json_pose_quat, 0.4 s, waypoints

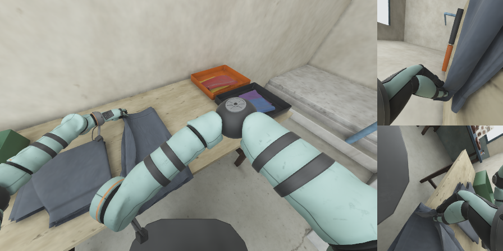R 224 194 852, 32 -13 -94, -32 92 -23, 0, tips 11 34 105, 17 43 105, 5 42 107. L 631 331 848, 65 -16 -74, -35 81 -48, 0, tips 13 -32 106, 19 -43 106, 3 -40 107. Base. Head 0 40. Camera 168 2 1320, 64 0 -77, 0 -100 0
{"right": {"position": [0.224, 0.194, 0.852], "rotation": [0.148, -0.180, 0.968, -0.093], "gripper": 0.000, "thumb": [0.011, 0.034, 0.105], "index": [0.017, 0.043, 0.105], "middle": [0.005, 0.042, 0.107]}, "left": {"position": [0.631, 0.331, 0.848], "rotation": [0.314, -0.257, 0.897, -0.177], "gripper": 0.000, "thumb": [0.013, -0.032, 0.106], "index": [0.019, -0.043, 0.106], "middle": [0.003, -0.040, 0.107]}, "base": [0.000, 0.000, 0.000], "head": [0.000, 0.698]}

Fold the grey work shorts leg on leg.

{"right": {"position": [0.223, 0.196, 0.846], "rotation": [0.149, -0.180, 0.968, -0.094], "gripper": 0.001, "thumb": [0.015, 0.059, 0.094], "index": [0.016, 0.028, 0.099], "middle": [0.005, 0.031, 0.101]}, "left": {"position": [0.630, 0.330, 0.845], "rotation": [0.311, -0.255, 0.897, -0.182], "thumb": [0.014, -0.048, 0.100], "index": [0.017, -0.033, 0.102], "middle": [0.004, -0.034, 0.103]}}
